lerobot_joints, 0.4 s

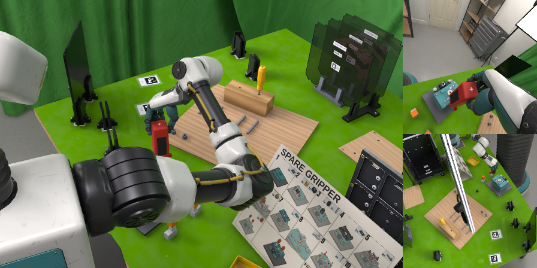R joints 19 51 100 83 -88 -33, 448 -374 299, -9 8 -99, 64 77 1, 23, tips 5 32 123, 29 75 128, 3 64 125, -12 59 122, -27 61 109. Torso joints 461. Base. Camera -435 -99 1088, 69 -31 -66, -38 -92 3
{"j1.pos": 18.8, "j2.pos": 51.5, "j3.pos": 99.9, "j4.pos": 82.8, "j5.pos": -88.5, "j6.pos": -33.3, "grip.pos": 24, "thumb_x.pos": 4.6, "thumb_y.pos": 31.8, "thumb_z.pos": 123.0, "index_x.pos": 29.0, "index_y.pos": 75.2, "index_z.pos": 127.5, "middle_x.pos": 2.6, "middle_y.pos": 64.0, "middle_z.pos": 125.4, "ring_x.pos": -12.2, "ring_y.pos": 58.7, "ring_z.pos": 121.8, "little_x.pos": -27.5, "little_y.pos": 60.6, "little_z.pos": 109.3, "t1.pos": 461.3, "forward.pos": 0.0, "left.pos": 0.0, "turn_left.pos": 0.0}

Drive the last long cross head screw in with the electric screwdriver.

{"j1.pos": 19.1, "j2.pos": 51.4, "j3.pos": 99.9, "j4.pos": 82.5, "j5.pos": -89.1, "j6.pos": -33.1, "grip.pos": 10, "thumb_x.pos": 18.9, "thumb_y.pos": 68.6, "thumb_z.pos": 106.4, "index_x.pos": 20.0, "index_y.pos": 38.6, "index_z.pos": 114.8, "middle_x.pos": 5.0, "middle_y.pos": 57.6, "middle_z.pos": 122.7, "ring_x.pos": -12.2, "ring_y.pos": 58.8, "ring_z.pos": 121.8, "little_x.pos": -27.0, "little_y.pos": 60.0, "little_z.pos": 109.1, "t1.pos": 461.3, "forward.pos": 0.0, "left.pos": 0.1, "turn_left.pos": 0.0}
